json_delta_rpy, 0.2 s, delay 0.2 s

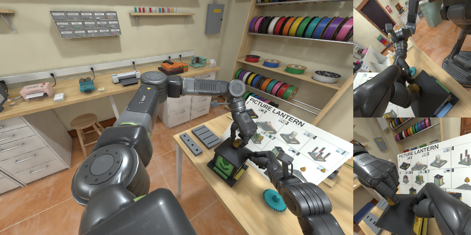R 462 193 1016, -9 82 -56, 99 12 1, 0, tips 8 54 120, 18 42 123, 6 44 72, -10 40 66, -21 39 59. L 454 246 1051, 1 -1 -100, 12 99 -1, 9, tips 17 -31 124, 15 -65 125, 7 -45 62, -10 -43 56, -22 -41 51. Base. Head 57 38. Camera 40 73 1476, 42 66 -62, 84 -54 0

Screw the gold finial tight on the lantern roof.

{"left": {"position": {"x": -0.1, "y": 0.1, "z": 1.0}, "rotation": {"roll": 0.3, "pitch": 0.4, "yaw": 1.0}, "thumb": {"thumb_x": 2.0, "thumb_y": 18.2, "thumb_z": 6.0}, "index": {"index_x": -3.0, "index_y": -19.2, "index_z": 6.0}}}
